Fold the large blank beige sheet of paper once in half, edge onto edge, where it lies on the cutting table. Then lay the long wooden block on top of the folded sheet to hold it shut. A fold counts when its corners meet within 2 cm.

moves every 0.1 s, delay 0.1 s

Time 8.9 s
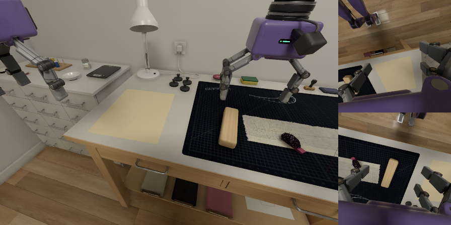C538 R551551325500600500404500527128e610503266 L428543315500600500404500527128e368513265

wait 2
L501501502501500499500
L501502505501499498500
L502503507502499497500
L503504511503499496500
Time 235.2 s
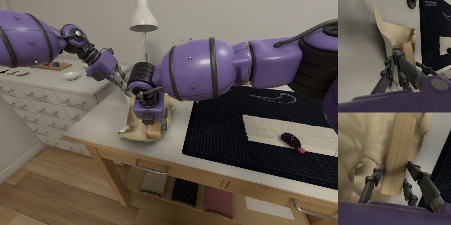C538 R485599353502593538600500494060e561522303 L455579384554583517584448489004e385518298

hold
hold
hold
hold
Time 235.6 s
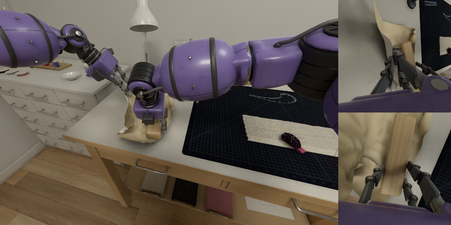C538 R485599353502593538600500494060e561522303 L455579384554583517584448489004e385518298

hold
R500501500 L493504501500500495500
R500503500 L485508502501500490500
R500504500 L480510503501499488500
R500504499 L481509504501499489500
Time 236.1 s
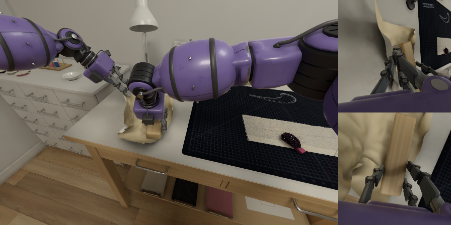C538 R485600353502592538600500494060e561522303 L451581385561577518579440488004e383520296

L483510504501500490500
R500503500 L485511504501500490500
L485512503501499491500
L486512503501499493500
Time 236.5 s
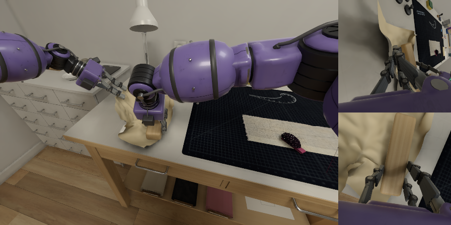C538 R485600353502592538600500494060e561522303 L444585386572566519569429488004e381523295

L487513502501499494500
L489514502501499494500
L488514502501499493500
L489512502500499494500
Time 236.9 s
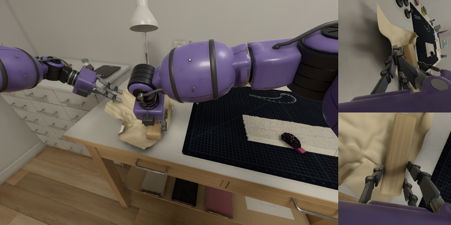C538 R485600352502592538600500494060e561522303 L438591387578559521562422488004e381527295

L493508501500499496500
hold
L500500500
hold
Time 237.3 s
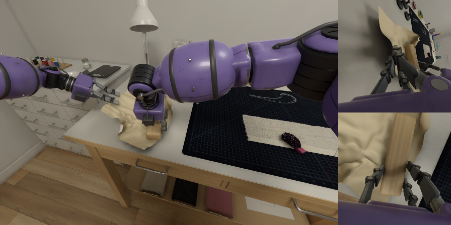C538 R485600352502592538600500494060e561522303 L436593388581554522558419488004e381529296

hold
hold
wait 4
L498503501
L495506501
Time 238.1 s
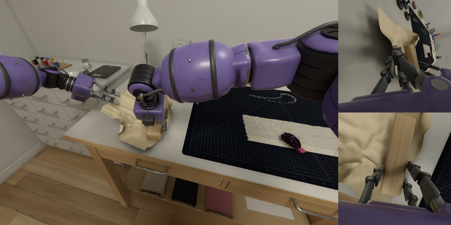C538 R485600352502592538600500494060e561522303 L436593388581555522558419488004e381529296

L494508502
R500501501 L494507502500500499500
R499501509500501500500 L494507502
R498501517 L494507502
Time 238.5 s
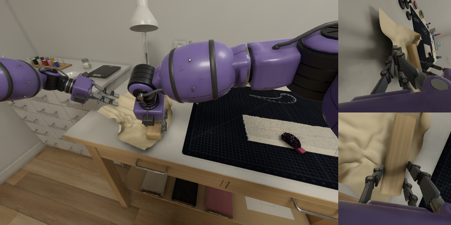C538 R485600353502593538600500494060e560523303 L433596388581554522557419488004e382531297

R498501522500502500500
R498501523 L499502501
R498501522500502500500
R499501522501502500500
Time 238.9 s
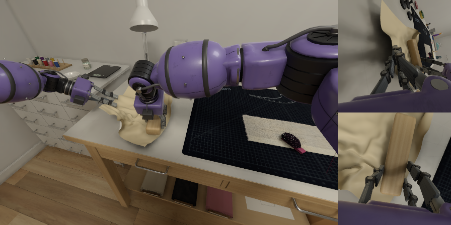C538 R484600362503593537600500492060e556525304 L432598389581554522557419488004e382532298

R501501523501502500500
R502501523
R503500522500502500500e489504502
R503500522e490503501
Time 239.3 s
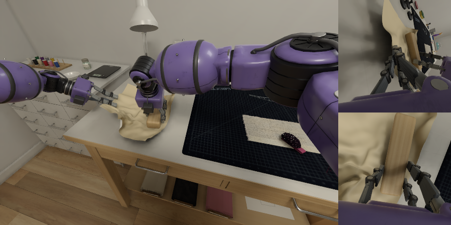C538 R484600371504593537599500490060e552527305 L432598389581554522557419488004e382531298

R503501522501502500500e490504501
R502501519e491505501
R501500512e493503501
R501500505e497502501
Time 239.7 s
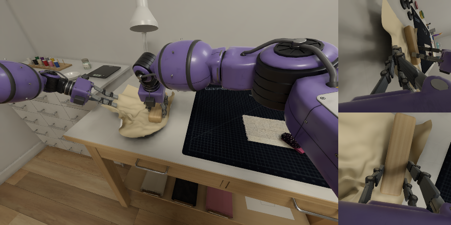C538 R486601379505593537599500488060e548529305 L432598389581554522557419488004e382532298

Re500499500
hold
hold
hold
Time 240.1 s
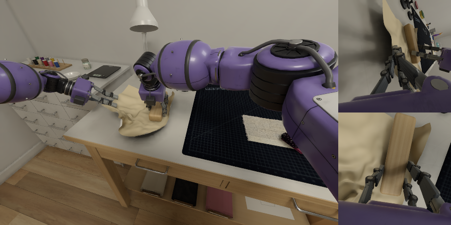C538 R486601380505593538599500488060e548529305 L432598389581554522557419488004e382532298

hold
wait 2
R504501500
R508502500500501500500
R512503500
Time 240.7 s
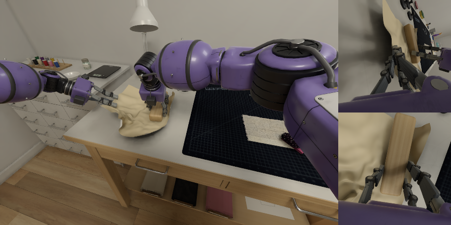C538 R487601380504593538599500487060e550529305 L432598389581554522557419488004e382532298

R514503499500502500500
R515502499
R516502499500502500500
R516501499500502500500
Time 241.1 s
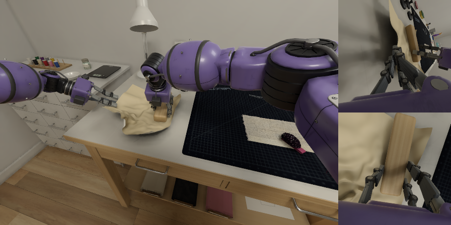C538 R493601379505592538599501485060e555528305 L432598389581554522557419488004e382532298

R516501498500502499500
R516501498500502499500
R515501499500502500500
R516501499500502500500
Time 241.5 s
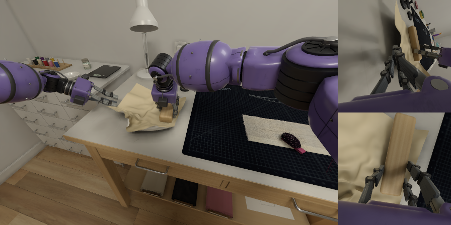C538 R500601378506592538598500483060e561528304 L432598389581554522557419488004e382532298

R514501498500502500500
R509501499
R503501500
hold
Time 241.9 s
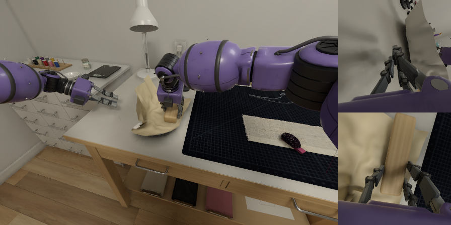C538 R503601378507592537598501481060e564527303 L432598389581554522557419488004e382532298

hold
hold
hold
hold
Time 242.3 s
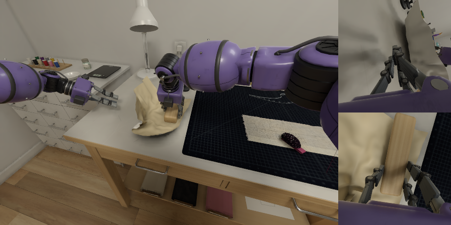C538 R503601378507592537598500481060e564527303 L432598389581554522557419488004e382532298

hold
hold
hold
hold
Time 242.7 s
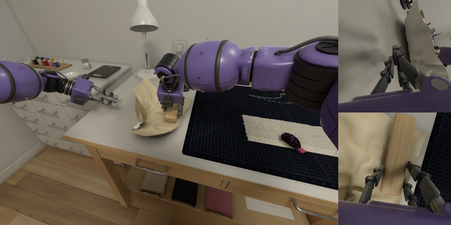C538 R503601378507592537598500481060e564527303 L432598389581554522557419488004e382532298

hold
R500489499 L497490497499502502500
R499477497 L495479493499503505500
R498469493 L495473491499503507500
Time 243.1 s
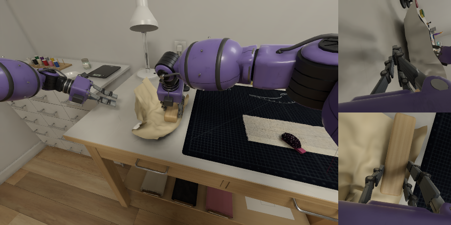C539 R504597377507593537598500481060e564525302 L431594387580557520559421488004e381529296

R495470487 L495474490499503507500
R493473479 L495475491499503506500e498483492
R491476473 L495476492498503506500e498487493
R490481467 L498477489498504507500e497490492
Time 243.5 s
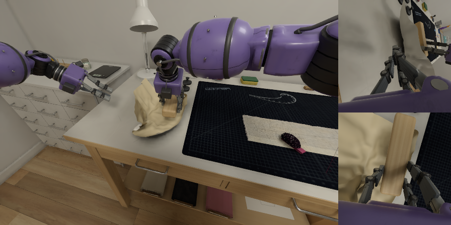C538 R501586369507592537598500481060e567517300 L429583384575565515567427486004e379523292

R489486462 L499480485498504508500
R488492460 L502481483498505509500
R488499460e500490497 L504484481498505509500
R489505464e498492498 L507486479498505509500
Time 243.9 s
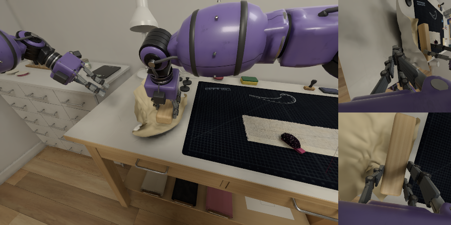C538 R496583352507592538598500481060e569512298 L429575376566574509575436484004e378519288

R490510470 L507487478497506510500
R493516478 L507487478497506510500
R496521485 L507487478497506510500
R498521492 L508487477497506509500
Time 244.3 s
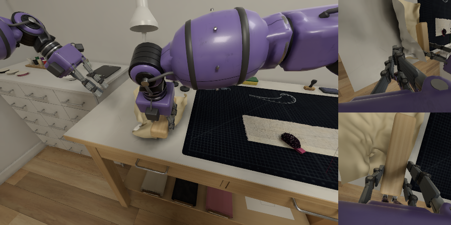C538 R493589342507593537598500481060e568513299 L432569367554584501582447479004e376517285

R499520496 L507488479497505509500
R499518498 L504492487498503506500
R499516499
R499514500
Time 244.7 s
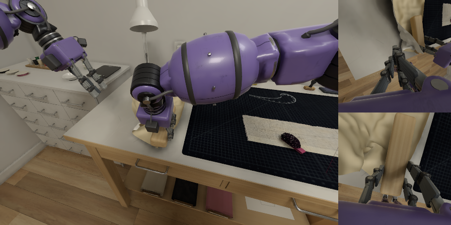C538 R492598341507593537598500481060e567518300 L434566361546588496586454477004e376516284

R500513500
R501507500e497502501
R501503499e498498500
hold
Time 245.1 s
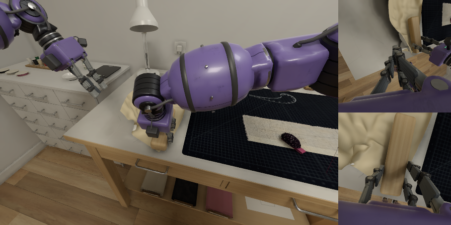C538 R492601341507592538598501481060e567519301 L434566361547588496585454477004e376516284

L500500500
hold
hold
hold
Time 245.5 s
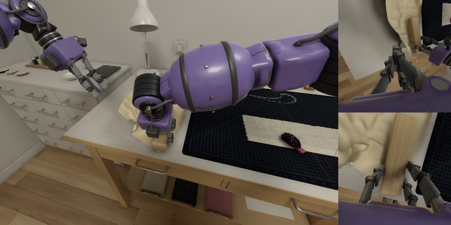C538 R492601341507592538598501481060e567519301 L434566361547588496585454477004e376516284

hold
hold
hold
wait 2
R500501500 L517498497500505504500
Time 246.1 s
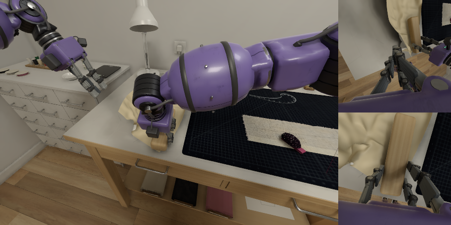C538 R492601341507592538598501481060e567519301 L434566361547588496585454477004e376516284

R500502500 L533497494499510509500
R501503500 L541497493499512511500e520494528
R500504500 L540499493499511511500
L536501493500509509500
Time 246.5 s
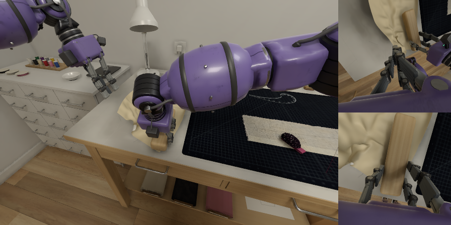C538 R492602341507592537598500481060e566520301 L449565358532594489587466463004e383514294

L532506494501507508500
L528511495502505506500
L523515495502503504500
L515520497501502502500
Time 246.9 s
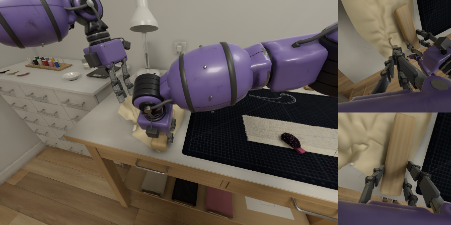C538 R492602341507592537598500481060e566520301 L462569355522597489586476456004e390514302

L508523499
L501523501500500500500
L496521502
L490516503
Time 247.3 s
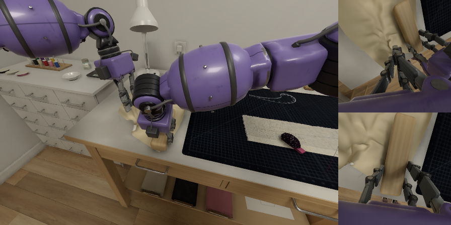C538 R492602341507592537598500481060e567520301 L463579355521597489586476455004e390517303

L485511504
L482508505500499499500
L480506506499499498500
L479506505498499497500
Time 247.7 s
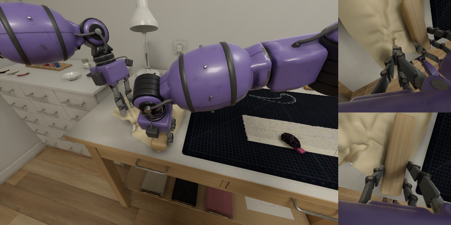C538 R492602341507592537598500481060e567520301 L456583357522597488586475456004e387518300

L479507504498498496500
L480509504498498496500
L481511504498498496500
L482513503498498496500
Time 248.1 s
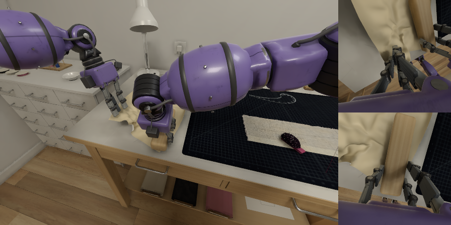C538 R492602341507592537598500481060e567520301 L447586359529595486586468459004e384519297

L484515502498498495500
L485516502498498495500
L485516502498498496500e497500496
L488516501499498497500
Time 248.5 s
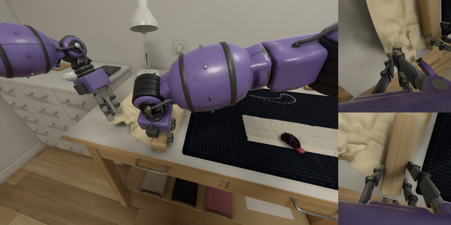C538 R492602341507592537598500481060e567520301 L440593359536592484584461463004e382521295

L491516501499498497500
L492517499498499497500
L493517499499499497500
L493517499499498497500
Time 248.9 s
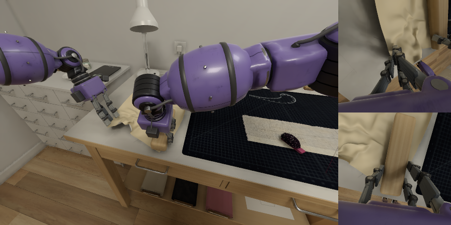C538 R492602341507592537598500481060e567520301 L437600359541590483583456466004e381522295

L493516499499498497500
L496510500
hold
hold
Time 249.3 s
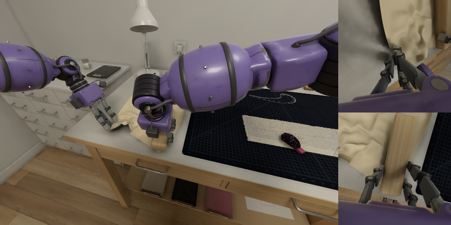C538 R492602341507592538598500481060e567520301 L435605359543588483582453467004e381524294

hold
hold
hold
hold
L500501501
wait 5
L505499501504499511500
L509498501508498523500
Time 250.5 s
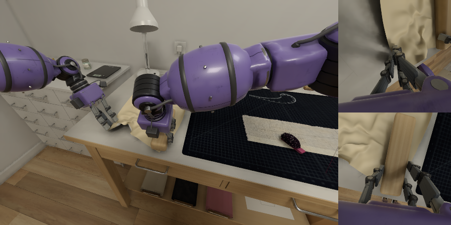C538 R492602341507592537598500481060e567520301 L435605359541590483583455467004e381523294

R501504499 L512497501509498526500
L511499502509499523500
L508502502507499519500
L506504501505499515500
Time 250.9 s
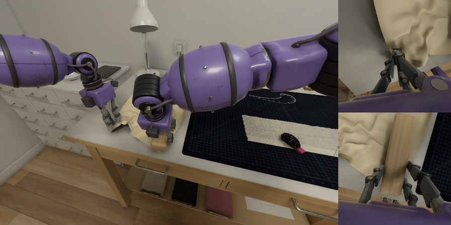C538 R492602341507592538598500481060e567520301 L439604360508600497594492466004e385521298

L504506500504500511500
L503507500503500508500
L498505500e504497503
L493502500500500501500
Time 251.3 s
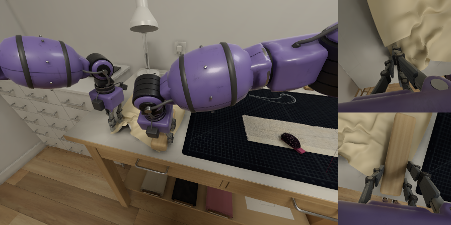C538 R492602341507592538598500481060e567520301 L441606360492600503594508467004e388521302

L489502500
R500504500 L488502500
L488501500500500499500
L489501500
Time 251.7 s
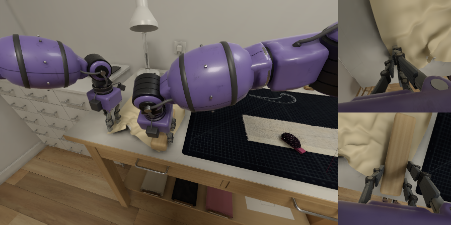C538 R492601341507592537598500481060e567519301 L437606359492600503594508466004e385520299

L490501500499500499500
L489501500
L489501500
L489501500
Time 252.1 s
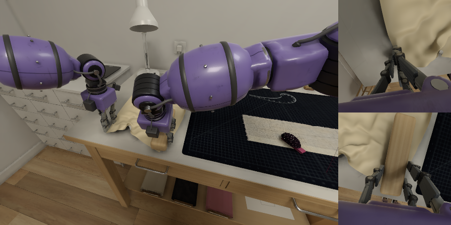C538 R492601341507592537598500481060e567519301 L432606359494600502594507466004e383520296

L489501500500500499500
L491500500
L494500500
hold
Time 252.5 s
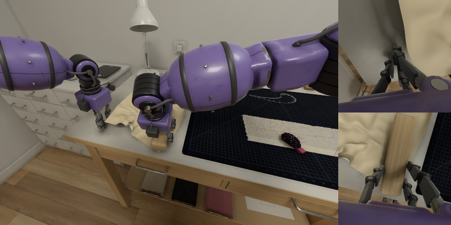C538 R492601341507592537598500481060e567519301 L428606359495600502594506466004e382520294

hold
hold
hold
hold
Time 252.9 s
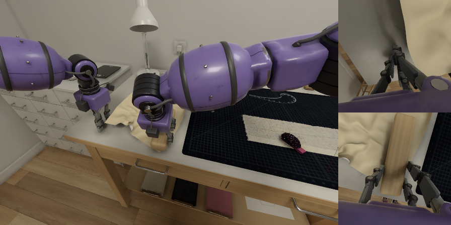C538 R492601341507592537598500481060e567519301 L428606359495600502594506466004e382520294

hold
hold
hold
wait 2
L496486502499500498500
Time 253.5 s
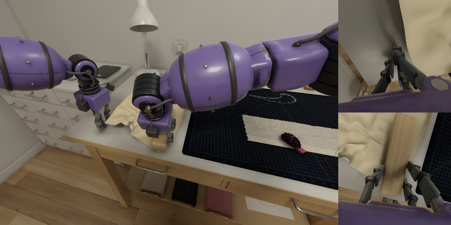C538 R492601341507592537598500481060e567519301 L428606359495600502594506466004e382520294

L492472504498500497500
L494466505499500497500
L500469504499500498500
L509471503499500498500
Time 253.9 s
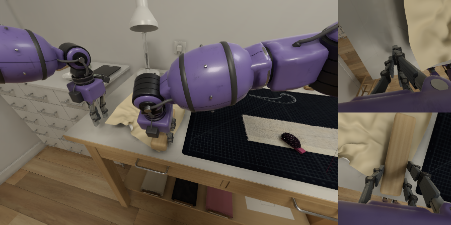C538 R492601341507592537598500481060e567519301 L426595361498600501594502466004e380518291

L517474501
L525482498
L531490497
L533498496e512496514
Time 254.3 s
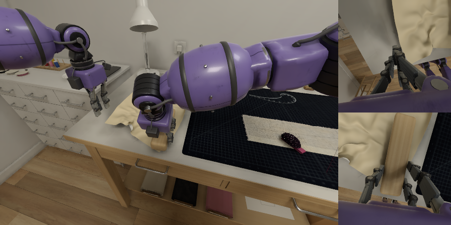C538 R492601341507592537598500481060e567519301 L434585360500600500594500466004e383517295

L531504496
L524510496
L515516497
L506518499
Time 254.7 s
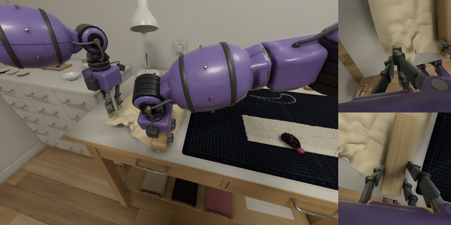C538 R492602341507592537598500481060e567520301 L446588359499600500594501466004e387517300

L499520499
L493519500
L490518500
L489516501
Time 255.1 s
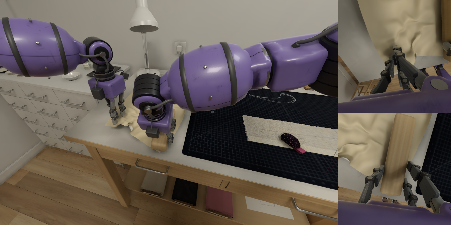C538 R492602341507592537598500481060e567520301 L445596358500600500594500466004e386519300

L490516501
L491515500
L493514500
L494512500
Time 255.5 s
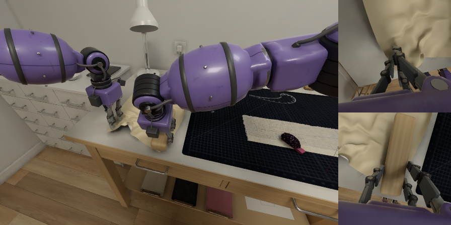C538 R492602341507592537598500481060e567520301 L441603358500600500594500466004e385521299

L494511500
L495510500
L496508500
L494505500
